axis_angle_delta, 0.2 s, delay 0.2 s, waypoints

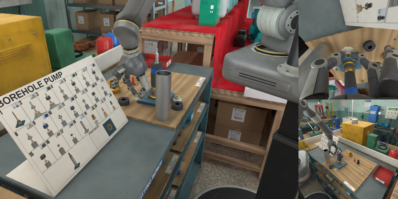R 451 287 111, 8 -19 -98, 99 11 6, 15, tips 0 -21 175, 30 110 169, 0 18 177, -30 102 172. Base. Camera -238 860 546, 65 -60 -47, -68 -73 0

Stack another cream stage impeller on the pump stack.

position: 4.1 -2.9 9.1; rotation: -0.02 0.03 1.00 13.3; gripper: 0.0; thumb: 0.0 0.4 -0.1; index: 0.0 -0.4 0.3; middle: 0.0 -0.6 -0.2; ring: 0.0 -0.6 0.3
base: 0.1 0.0 0.0
